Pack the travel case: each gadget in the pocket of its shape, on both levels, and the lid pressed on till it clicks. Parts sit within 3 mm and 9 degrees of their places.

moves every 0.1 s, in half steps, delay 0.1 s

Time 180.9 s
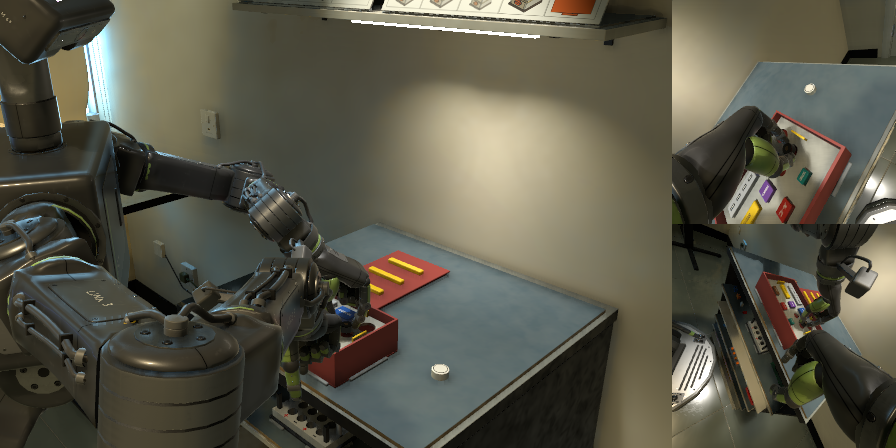C522 R484632437500600501513499599024t515520624i515574625m507544574r490540566l478539560e471565341 L502639484500600500403500476006t515468624i516439625m506455563r490457556l478458551e456603551

hold
L498498503
hold
L498500503
hold
hold
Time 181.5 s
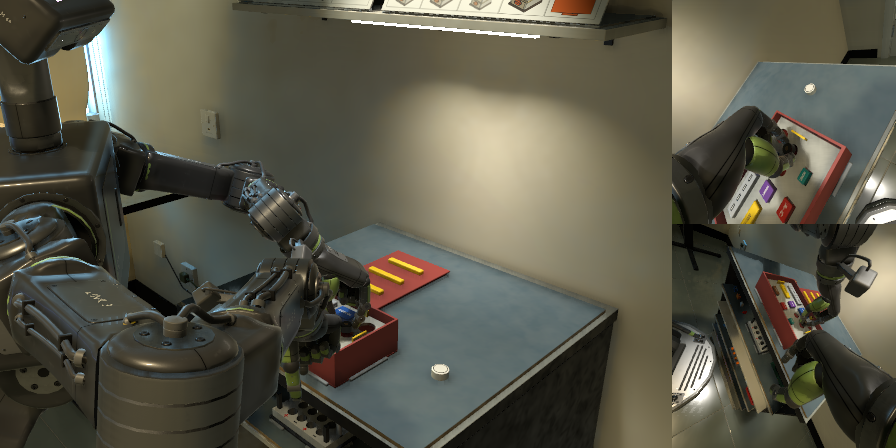C522 R484632437500600501513499599024t515520624i515574625m507544574r490540566l478539560e471566341 L502639485500600500403500476006t515468624i516439625m506455563r490457556l478458551e455603551

hold
L499500502501502498500
L499502502t503488497
L499504502501502498500
L498504503
L498502503
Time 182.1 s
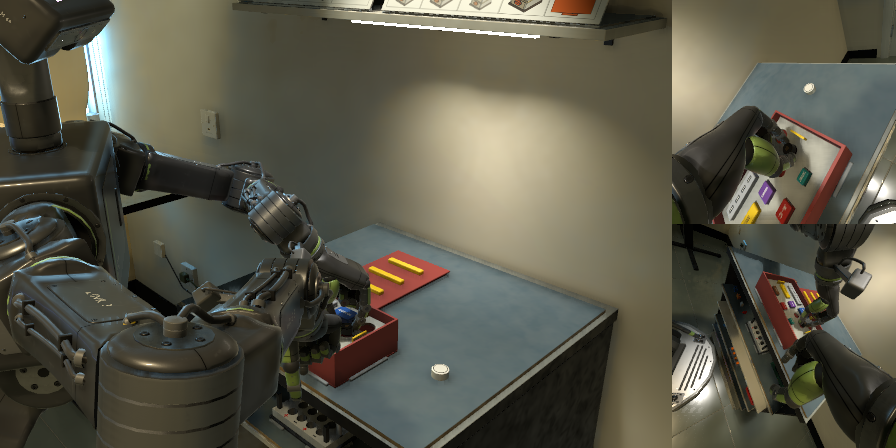C522 R484632437500600501513499599024t515520624i515574625m507544574r490540566l478539560e471566341 L502640485500600501403501477007t516468624i516439625m506455563r490457556l478458551e455604552

L497500500
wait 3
Lt501494498i501506498
Lt500501500i500501500
Lt500502500i500498500
Lt500504500i500496500
Lt500510500i500489500m500500502r500501502l500501501
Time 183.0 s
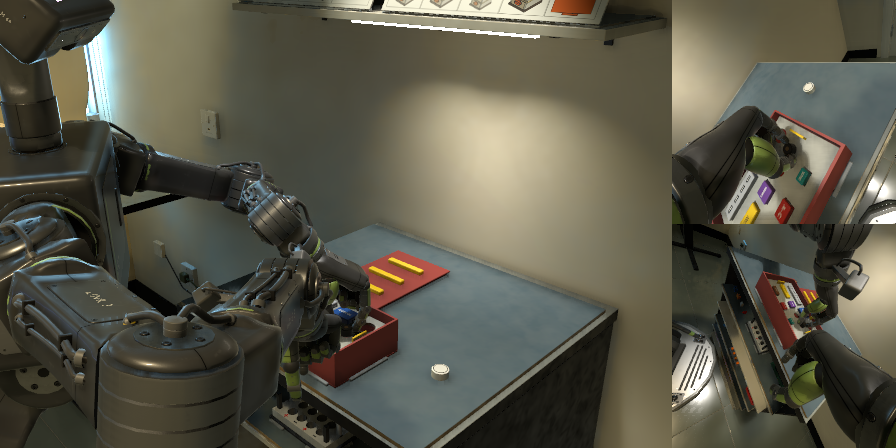C522 R484632437500600501513499599024t515520624i515574625m507544574r490540566l478539560e471566341 L502641485500600501403501477010t516471624i516437626m506455563r490457556l478458551e455604552

Lt499510500i499489500m500499504r500503503l501503503
Lm500502508r500502506l500502505
Lm500502508r500501504
Lm500501506l500500502
Lr500500502l501500502
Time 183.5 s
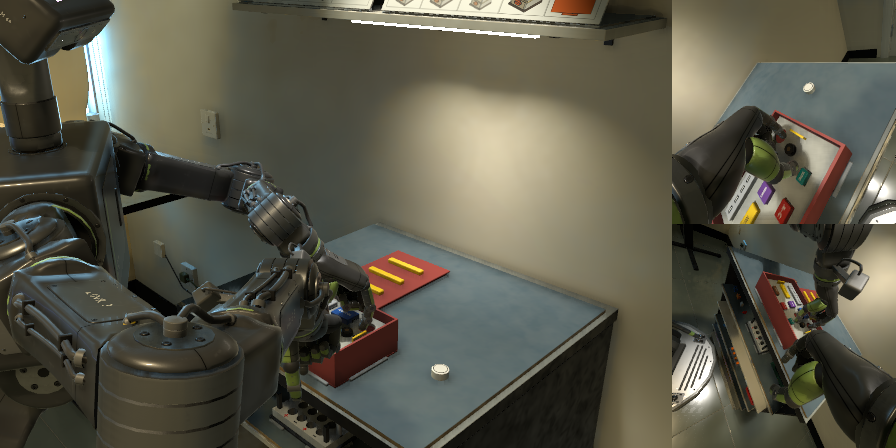C522 R484632437500600501513499599024t515520624i515574625m507544574r490540566l478539560e471566341 L502641485500600501403501477025t515481624i515425625m506457572r490460561l478461556e455604552

hold
Lm500500501r500500502
L499496502r500500502l500500502
L499492502r500500502
L496484502r500500502l500500502
L496472502
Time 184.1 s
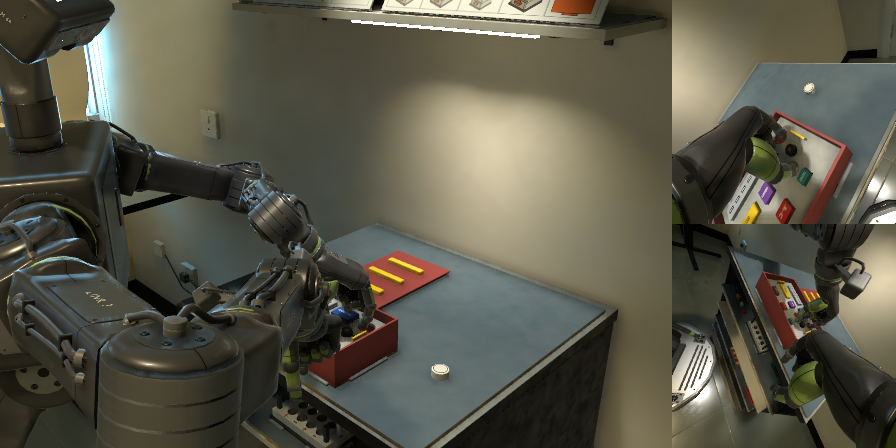C522 R484632437500600501513499599024t515520624i515574625m507544574r490540566l478539560e471566341 L502640485500600501403501477026t515481624i515425625m506457574r490460565l479461559e455604552

L497472500
Lt500499500
hold
hold
L517486495500504500500t500504500i500496500
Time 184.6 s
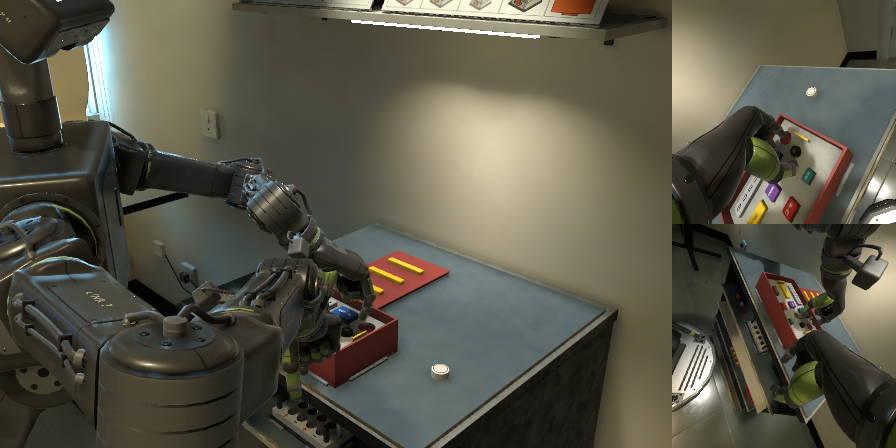C522 R484632437500600501513499599024t515520624i515574625m507544574r490540566l478539560e471566341 L502636485500600501403501477025t515481624i515425625m506457574r490460566l479461560e456602551

L540476485500508500500
L568478475498514499500t500504500e527474475
L590488467497518500500e532472466
L601496462497520500500
L604506462498520499500
